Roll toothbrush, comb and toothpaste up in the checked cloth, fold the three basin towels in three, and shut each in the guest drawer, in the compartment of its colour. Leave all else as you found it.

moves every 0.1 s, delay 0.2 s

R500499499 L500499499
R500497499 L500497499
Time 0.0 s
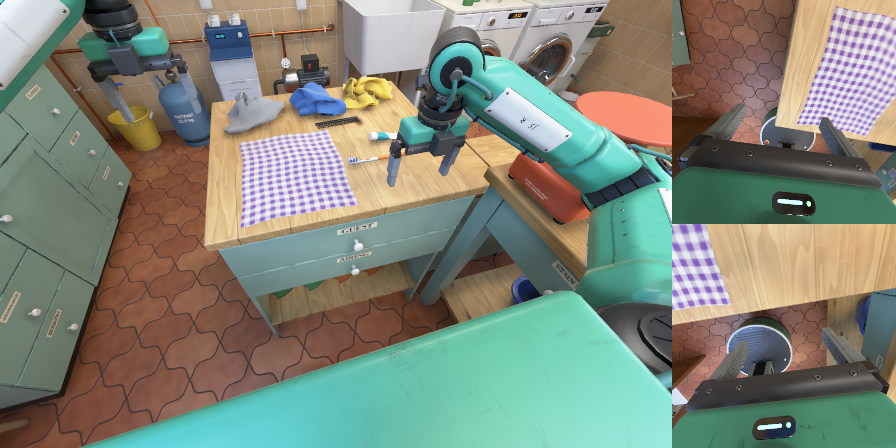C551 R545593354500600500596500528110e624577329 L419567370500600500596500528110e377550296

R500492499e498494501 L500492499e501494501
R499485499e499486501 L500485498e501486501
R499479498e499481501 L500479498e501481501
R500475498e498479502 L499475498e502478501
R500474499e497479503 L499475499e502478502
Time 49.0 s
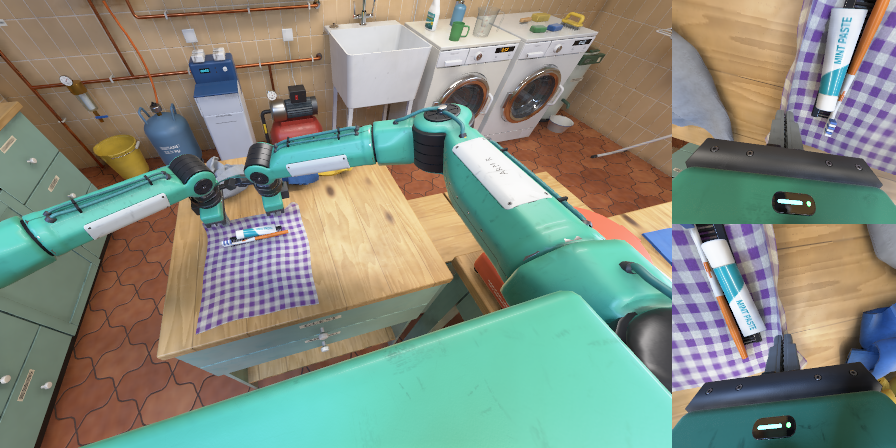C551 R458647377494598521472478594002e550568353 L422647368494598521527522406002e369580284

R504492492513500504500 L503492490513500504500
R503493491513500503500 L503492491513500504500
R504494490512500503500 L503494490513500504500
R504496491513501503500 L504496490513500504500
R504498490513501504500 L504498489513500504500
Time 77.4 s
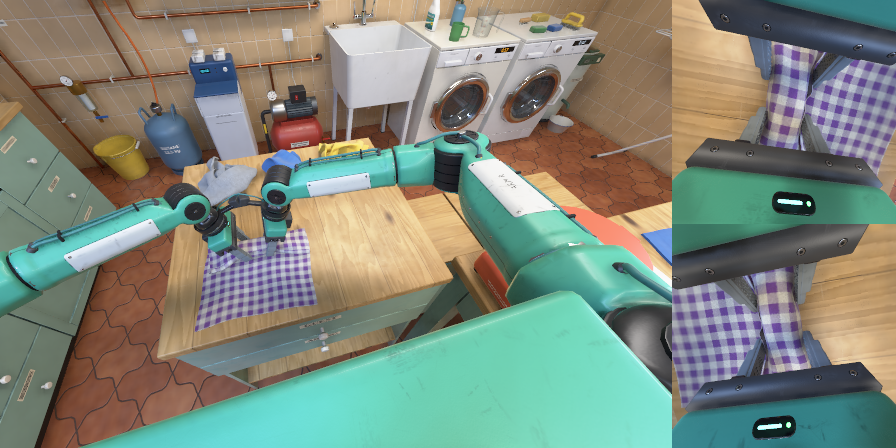C551 R454653352471595491472500596055e561580351 L441653348531595508528499404052e363587274

R501499499500500500497
hold
R500499500500500500497
hold
R501499499501500501497
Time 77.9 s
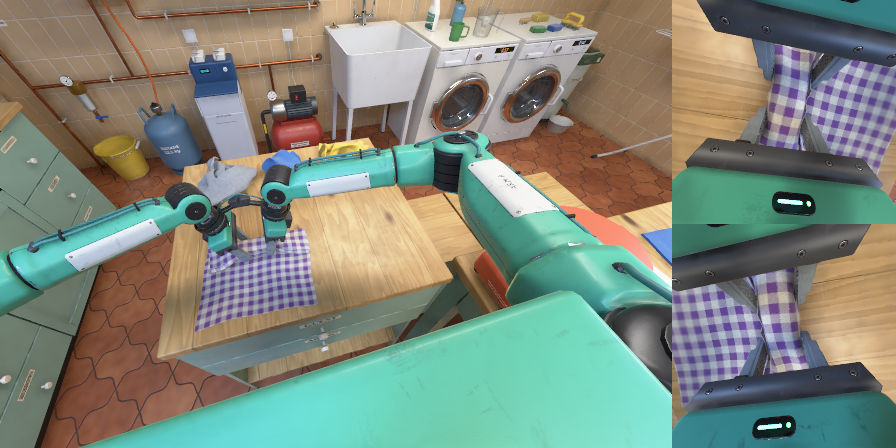C551 R454653352471595491472501596050e561580351 L441653348530595508528499404052e363587274

R501499499
hold
hold
hold
hold
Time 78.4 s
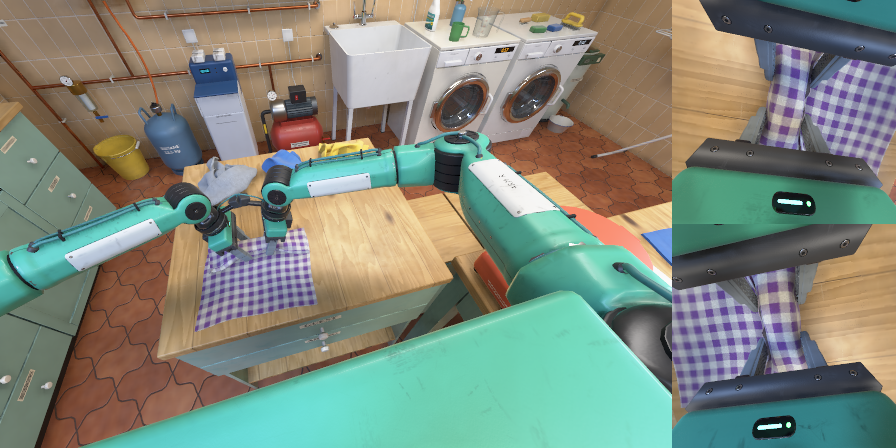C551 R454653352470595491471500596048e562580351 L441653348530595508528500404052e363587274

R501499500500501500496 L501499499500500500496
hold
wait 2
L500499499
R500499499500500500496
hold
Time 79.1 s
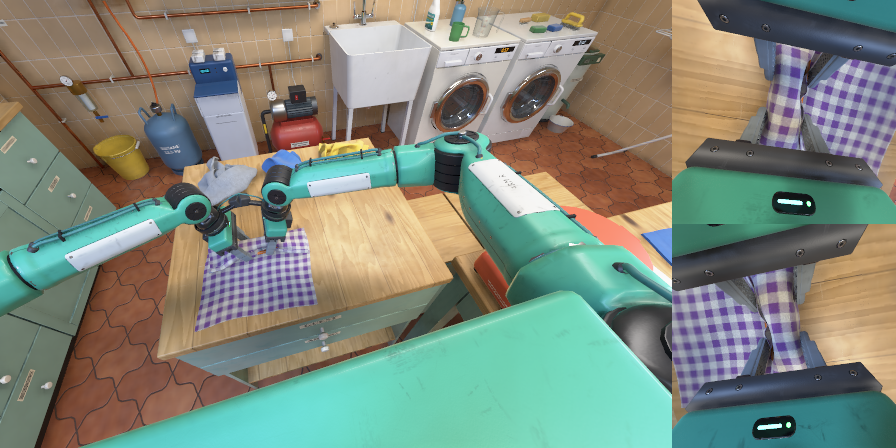C551 R454653352470595491472500596046e562580351 L441653348530595508528500404051e363587274

hold
hold
hold
hold
hold
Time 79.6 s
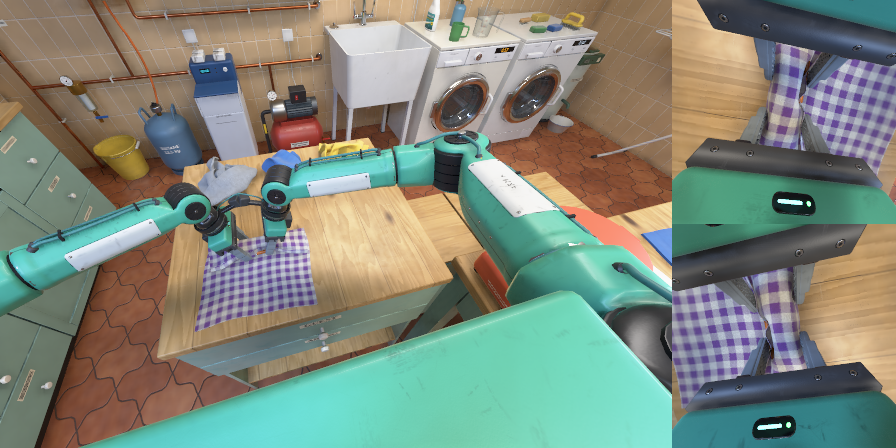C551 R454653352470595491472500596046e561580351 L441653348530595508528499404051e363587274

hold
hold
hold
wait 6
R501499499503500501500 L501499499503500500500
R501498499506500502500 L501498499506500501500
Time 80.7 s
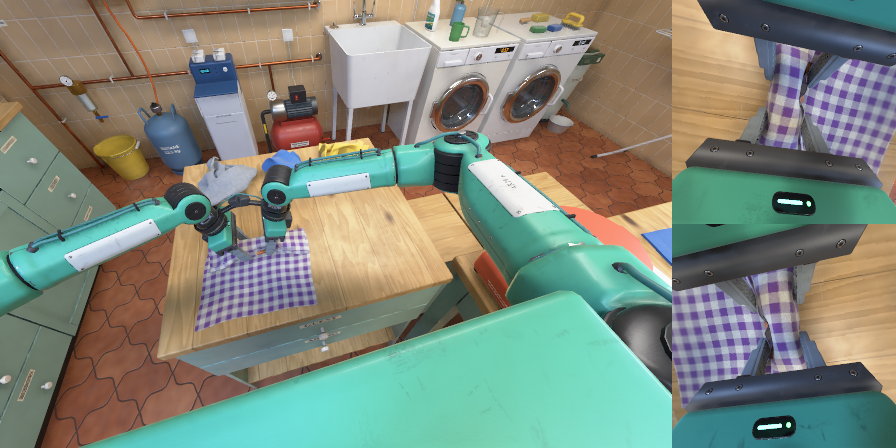C551 R454653352470595491472500596046e561580351 L441653348530595508528499404051e363587274

R501496499508500502500 L501496499509500502500
R501495499511500503500e503492502 L501495499511500503500
R501495499512500504500 L501495500512500504500
R501495499512500504500 L501495500512500504500
R501495500512500503496 L501495500512500504496
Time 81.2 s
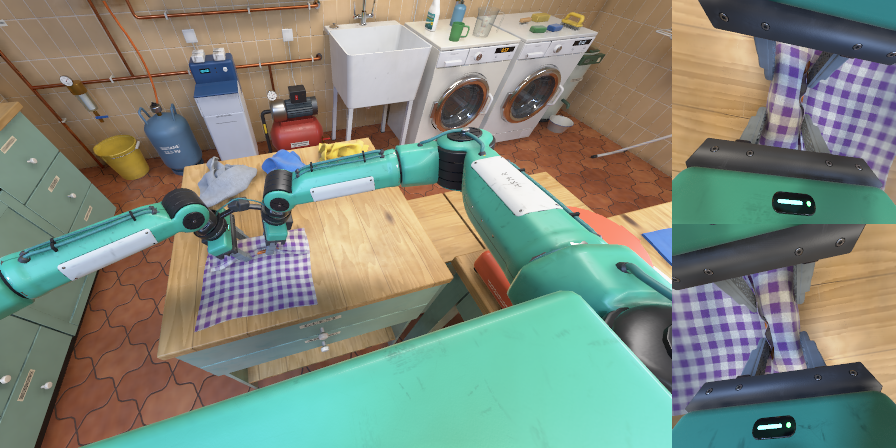C551 R454651352467594502472488595046e563578352 L441652348527594520528512405051e361587271

R500496500512500503500 L500496500512500504500
R500496499512500503496 L500496500512500503496
R501496498512499503500 L501495499512500503500
R501495498512499504496 L501494498513500504496e497502493
R501495499512500504500 L501494498513500504500
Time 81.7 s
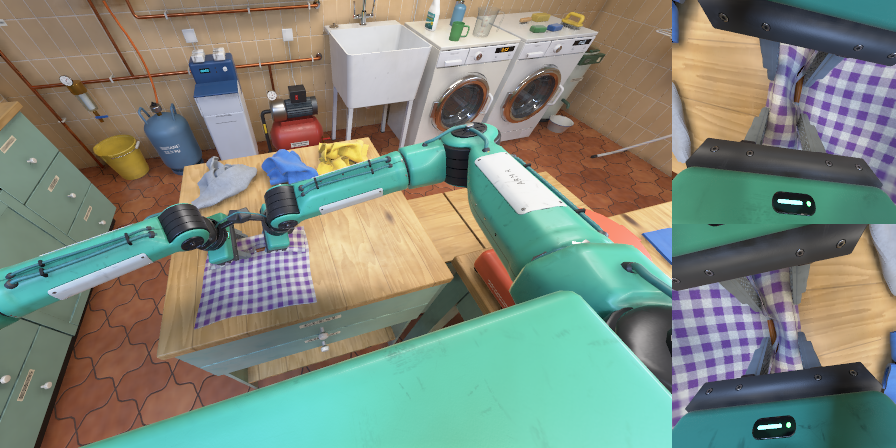C551 R454649352461589524474465590038e565577352 L441649348521589540526534410043e359588267

R501496499512500504496 L501495499512500503496
R501496499512500504500 L501496499512500503500
R501495499512500503496 L501496499512500504496
R501495498512500503500 L501496498512500504500
R501495498512500504496 L501495499512500504496
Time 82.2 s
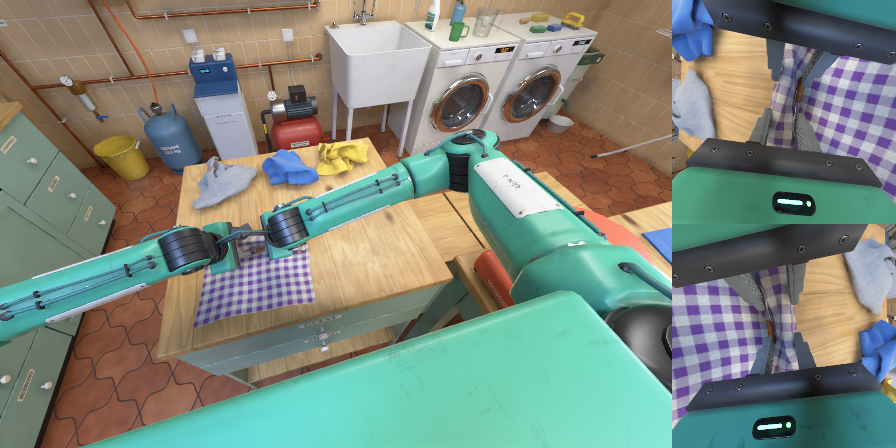C551 R454647352455579542476444579030e566580351 L441647348515579559523555420036e357591262

R501496499512500504500e498507498 L501496498512500503500
R501496499512501504496 L501496499512500503496
R501496498512500504500 L501496499512500504500
R501496498512500503496 L501496498513500504496
R501495499512500503500 L502496498513500503500
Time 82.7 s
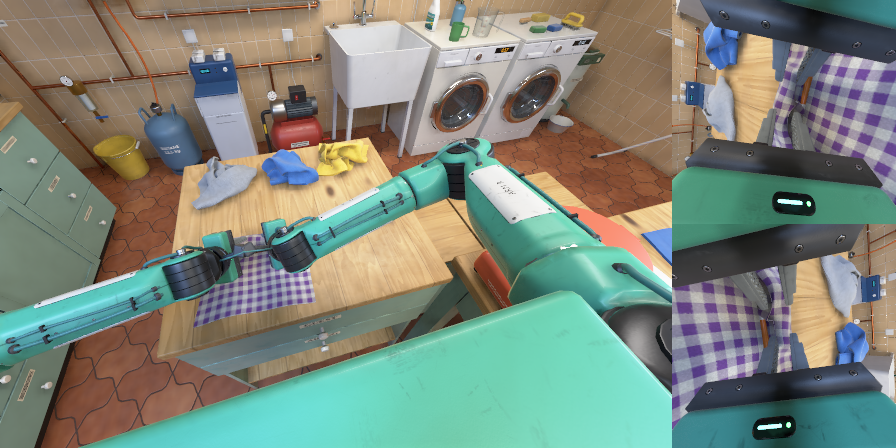C551 R454645352451564558481426565018e565584350 L441645348511565575519573434024e357597257

R501495499512500504496 L501496499512500503496
R501495499512500504500e495508497 L501495499512500504500
R501496499513500504497e495507498 L501495499512499504496
R501495499512500503500 L501495499512500503500
R501496499509500503497 L501495499510500503497
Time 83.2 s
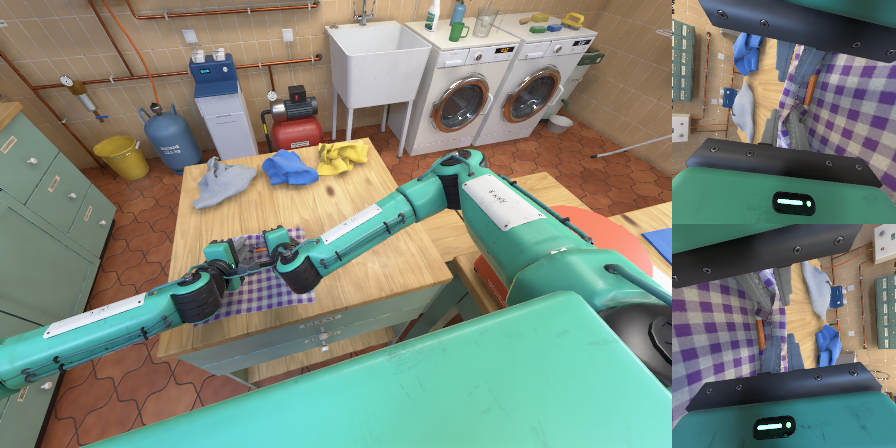C551 R455643351447547571486413547010e564589349 L441643347507547588513587453016e358603252

R501497499507500502500 L501496499507500502500e502504498
L501498499504500501497e501501501
R501499499
hold
hold
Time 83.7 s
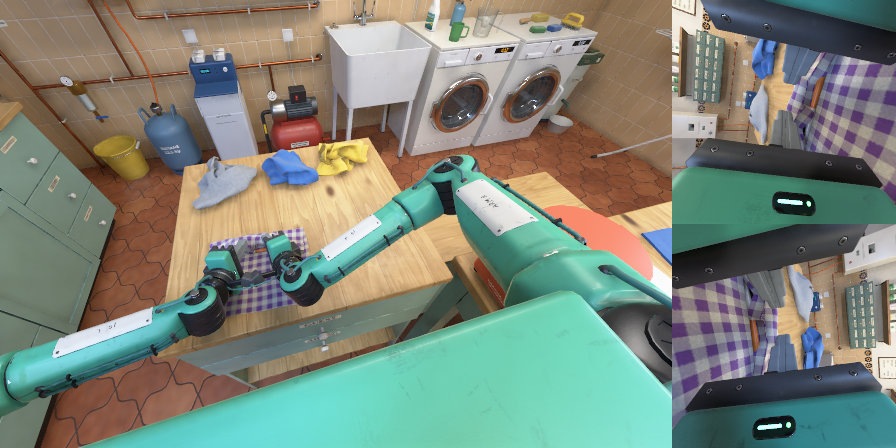C551 R455641351445533577490406533000e563592348 L441641347505533594510594467000e359607250

hold
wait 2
R503497497498501499526 L500496496497499500526
R507493494494502498500 L499493492493498499500
R511489491490503496500 L498490486489497498500
R513487488487504494500 L498488482486497498500
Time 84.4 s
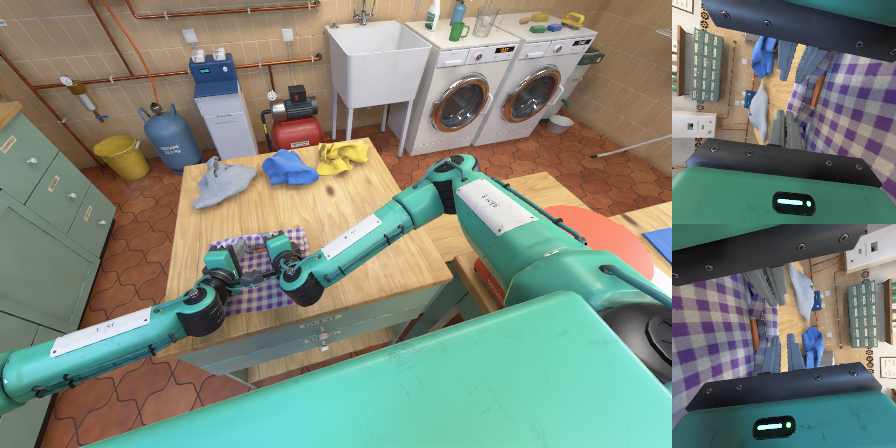C551 R455640350446536576489407536021e563592348 L441640346504536593510593464013e359606250

R513488487485504493500e504484505 L497488482484497498500
R512490488485503493500 L497490484483497498500
R510493491485503492500 L497493488483497499500
R508496493485503492500 L498496490483497499500
R507497494486502492500 L497497491483497499500
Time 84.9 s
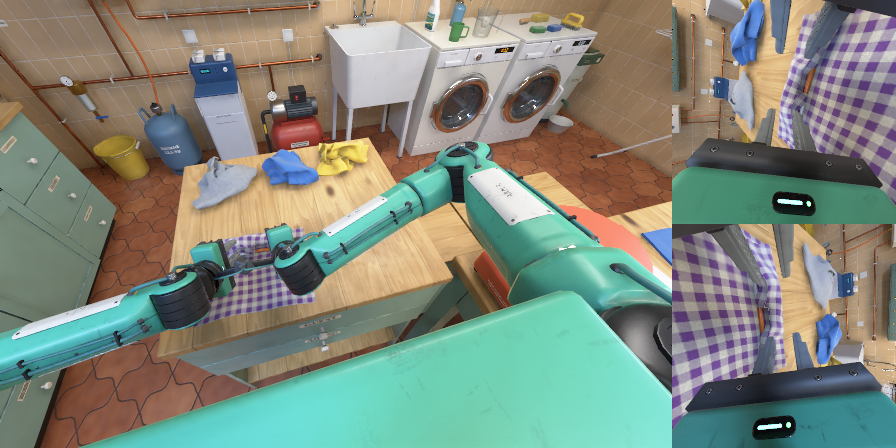C551 R462635345456560567482421558026e566585350 L439635338501560580516579441026e356598252

R508497494486502492500 L497497491483498499500
R508497493485502492500e501487503 L497497491483498499500
R508497493485502492500 L497496491483498499500
R507496494485502492500 L497496491483498500500
R508497494485502492500 L498497491483498500500e501488513
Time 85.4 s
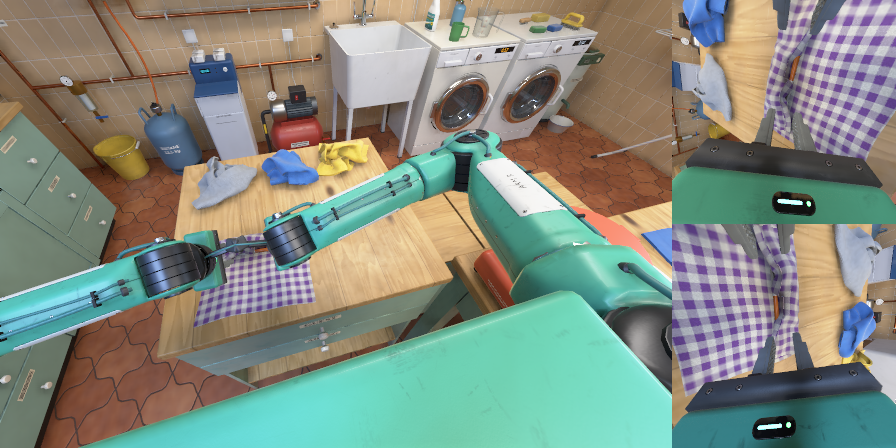C551 R465634341469581549474443578026e566580352 L437634333500582558521557420026e355591258

R508496494486502491500 L498496491483498499500e501487512
R508496494486502491500 L497496490483498499500
R507496493485502492500 L497496490483498499500
R508495492485502492500 L497495490483498499500
R508495493486502492500 L497494491483498499500
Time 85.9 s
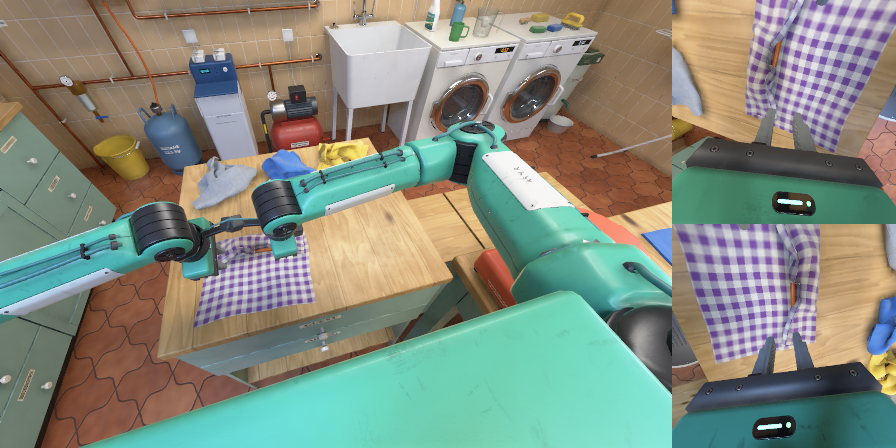C551 R469633338485595526471471591026e566575352 L435633328499596529524529407026e356585264

R508495494486502492500 L498495490484498500500
R506495494489501494500 L499496492487499500500
R504496495492501496500 L499496494491499500500
R503498497
R502499499499500499500
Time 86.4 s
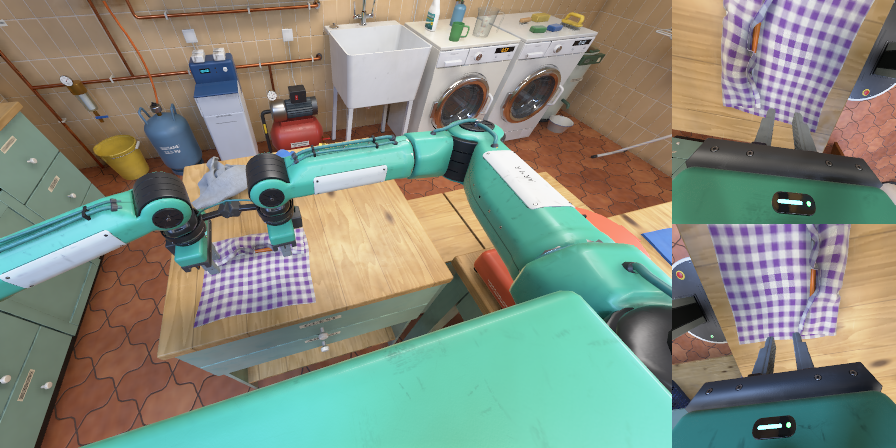C551 R472630335498600502471497596026e564575352 L434631324500600502527502404026e358582269

L501499499500500500500
hold
hold
hold
R501500499
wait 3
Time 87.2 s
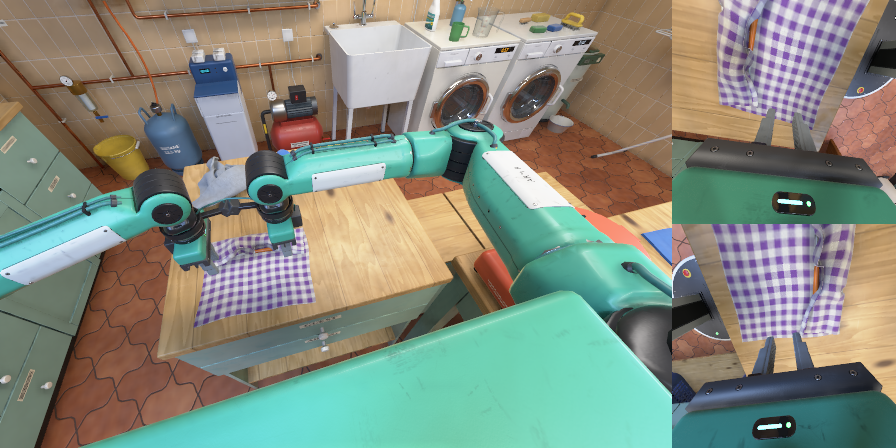C551 R473630335500600500472500596026e564575353 L434630323500600500528500404026e358582269

R501503495500501500500 L501503496
R501507489501501500500 L502507491501500500500
R500512482502502501500 L502511485502501500500
R500515478503503501500 L503514481503501501500
R501517476503503501500 L504517480503501501500
R501517475502502501500e493509498 L504517480502501501500
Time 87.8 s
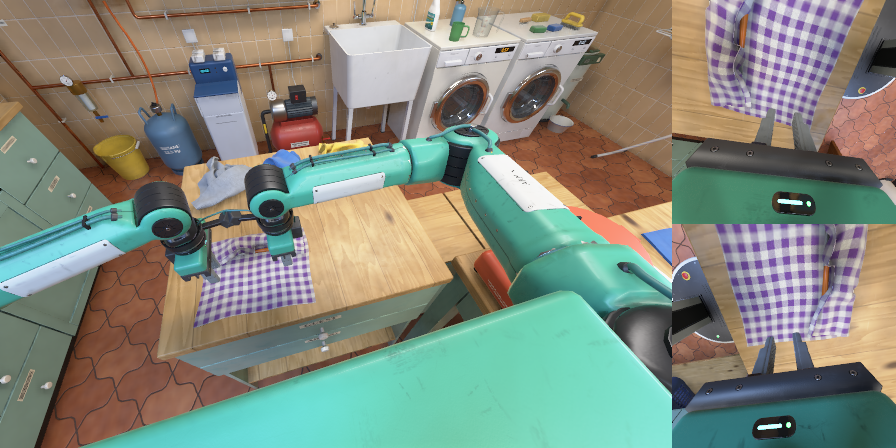C551 R473635330500600502474498597026e563577352 L434634319500600502527502404026e357583267

R501517475502502501500 L503517480502501501500
R501517476503503500500 L504517480503501501500
R501517478502503500500 L504517481503501501500
R500516482502502501500 L503516484
R501515488 L502515490501501500500
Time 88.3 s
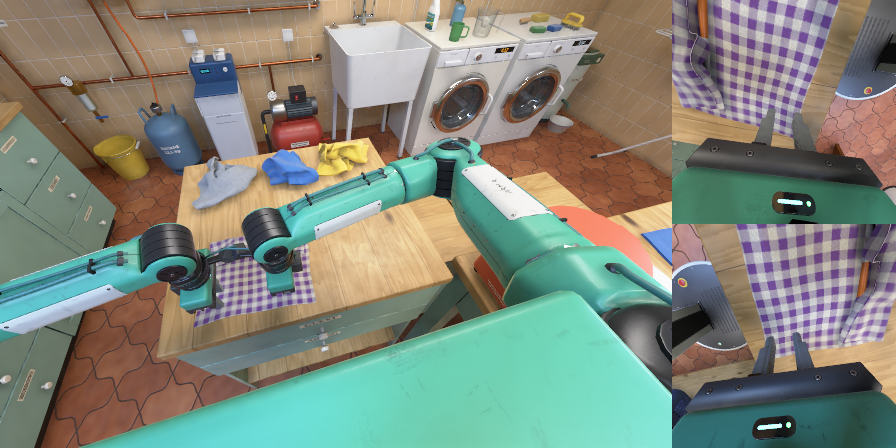C551 R473644317499600507479493598026e559583351 L436644309498600507525507404026e355588261

R502514493 L502514495
R502511497 L501511496
R501507498 L501507498
R501503499
hold
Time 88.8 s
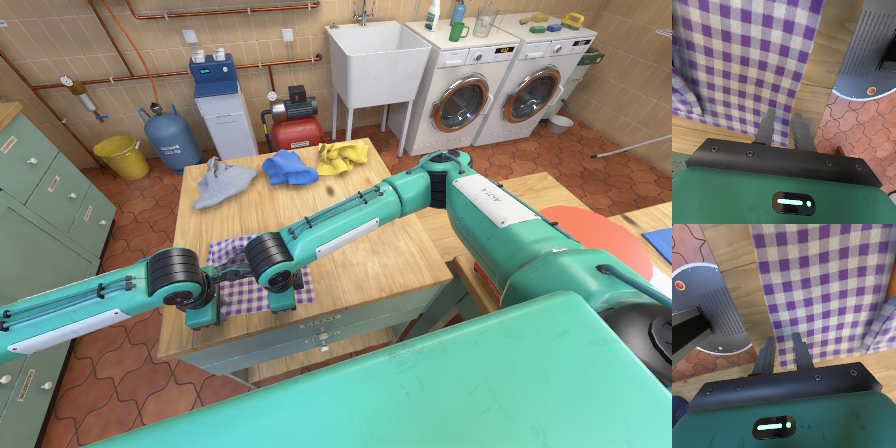C551 R473652313498600508480492598026e557589349 L436652305498600508524508403026e355592257

hold
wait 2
L501500499
R500501499 L502501499
R500503499 L502503499
R501504499 L501504500
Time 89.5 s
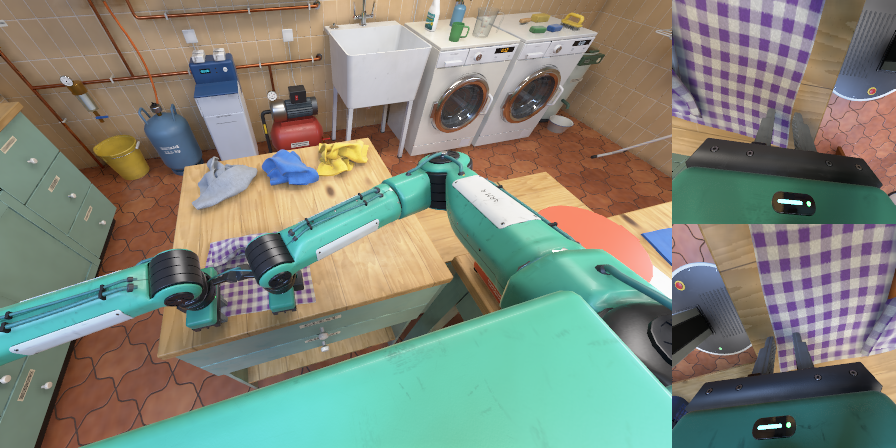C551 R473652313498600508480492598026e557589349 L436652305498600508524508403026e355593257

R501503500 L501503500
L501502499
L501501499
R501502500
hold
hold
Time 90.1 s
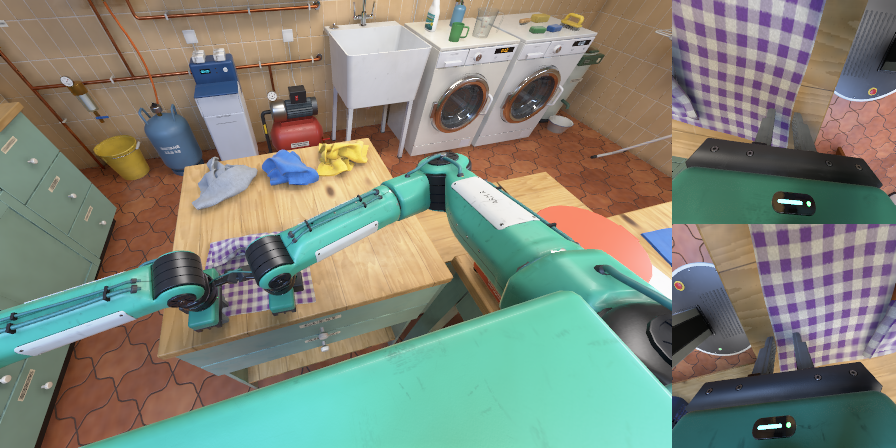C551 R473654313498600508480492598026e557590349 L436654305498600508524508403026e355594257

R501502501500500500495 L501501500500500500495
R501501502 L500501501
R501501503501500500495 L500501503500500500495
R500502503 L499501504
R500501503500500500495 L499500504501500500495
R500501503 L499500504
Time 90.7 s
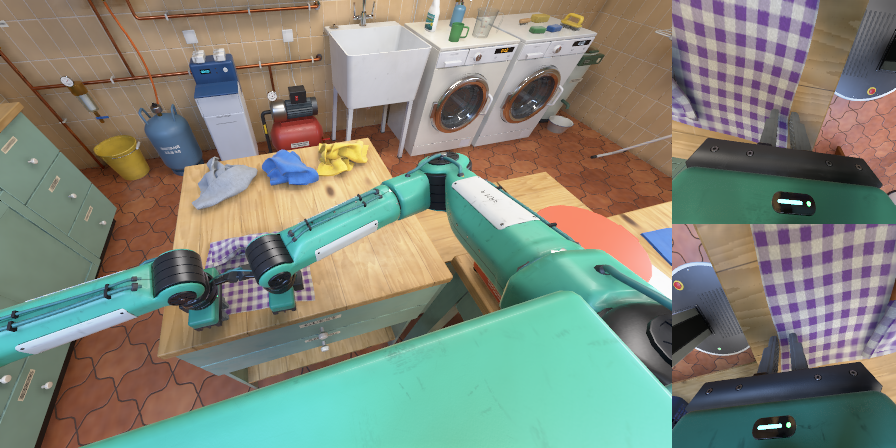C551 R473654314499600508480491598016e557590349 L436654305498600507524507403017e355594257

R500501503500501500497 L500500503501500500496
R501501503 L500500503
R501501503500500501497 L500500503500500500497
L500500503
R500501501
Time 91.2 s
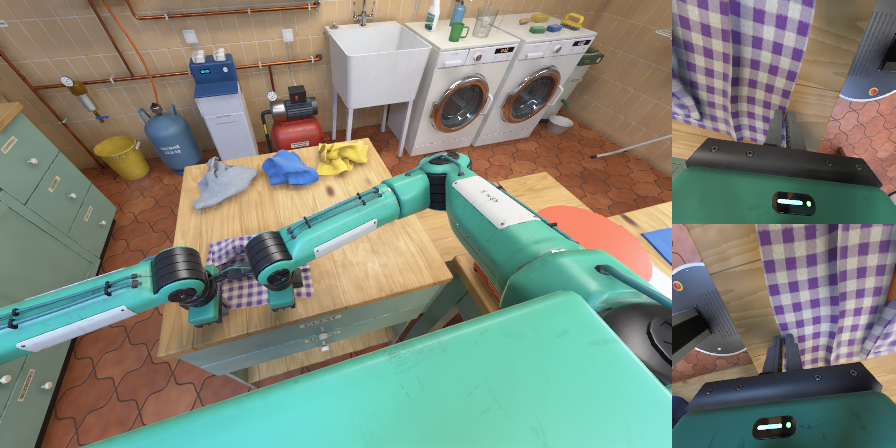C551 R472654315499600508481492598000e557590349 L436654307499600508524508403000e356593257

L501500500
hold
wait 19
R501497500498500499500 L501497499498500500500
R501494500496500499500 L501494500496500499500
R501492500495500499500 L501491500495500499500e500493507
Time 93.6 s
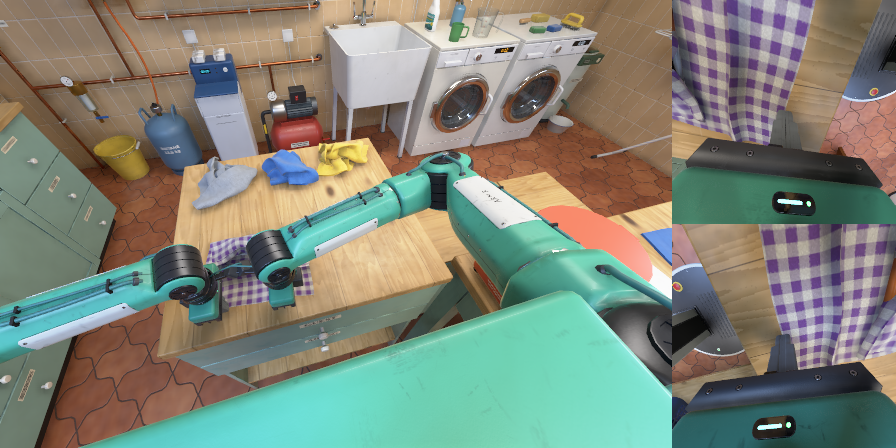C551 R472654316498600508480492598000e557590349 L435654308499600508524508403000e356593258

R501491500495500499500 L501491500495500499500
R501494500496500500500 L501494500497500499500
hold
R501500499500500500500
hold
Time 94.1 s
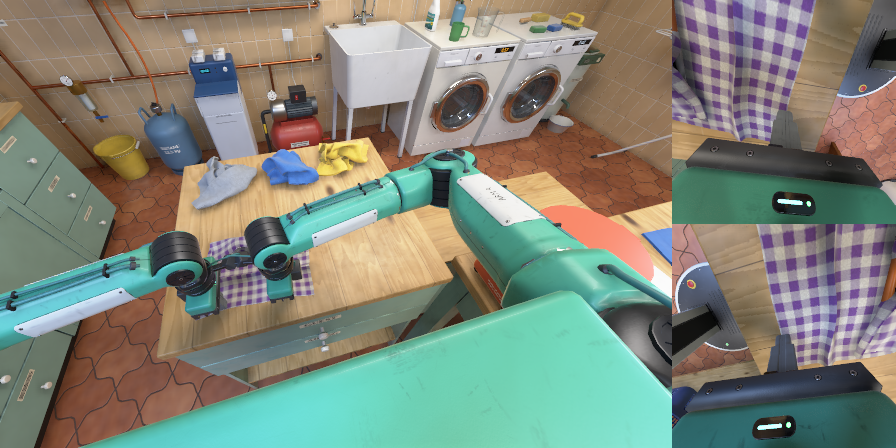C551 R472650316500600500480500598000e559588349 L436651308500600500524500403000e356591260

R501499499500500500531 L501499499500500500531
R501499502 L500499502
R500500505 L499499505
R499500508 L499500508
R499500510 L498500510
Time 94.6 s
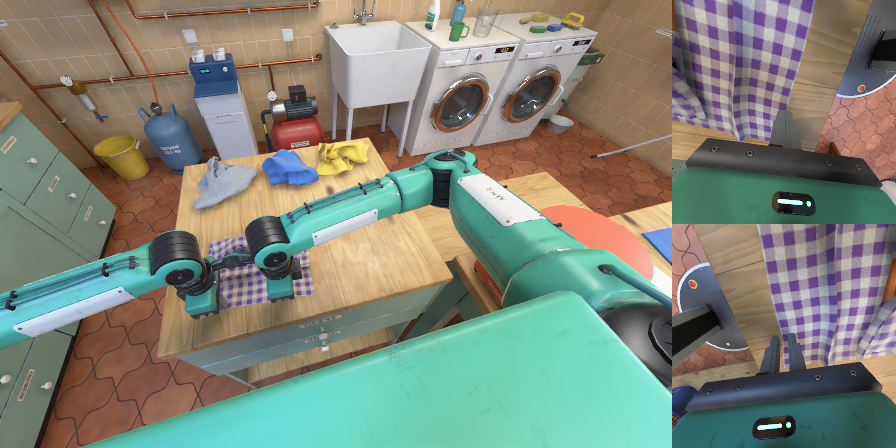C551 R472650316500600500480500598023e559589349 L435651308501600500524500403000e356591260

R499500510 L498499510
R499500507 L499499507
hold
R501499500
hold
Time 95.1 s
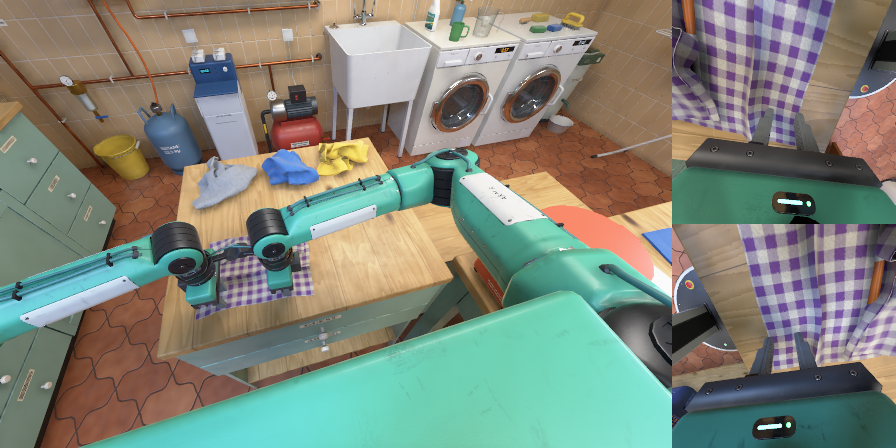C551 R471651321500600499480501598031e559588349 L434651313501600500524500403031e356590261

hold
R501501499 L501501499
R501503499 L501503499
R501505498 L501505499
R501507498 L502506498
R501506499 L502506498
